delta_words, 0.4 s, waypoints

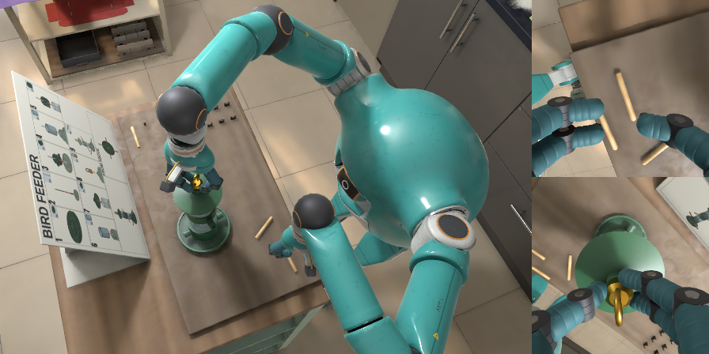R -87 757 383, 1 100 0, -93 1 36, 12, tips 0 -19 145, 12 7 146, -12 14 146. L 134 935 302, 0 100 0, -100 0 -8, 24, tips 0 21 130, 12 -20 130, -12 -20 131. Base. Camera 1019, 6 88 47, 100 -7 0

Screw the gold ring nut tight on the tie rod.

R up 1 away 3 cw 54 close 12t500514495i500493497m500488495 L right 0t500500500i500500500m500500500 B500500500
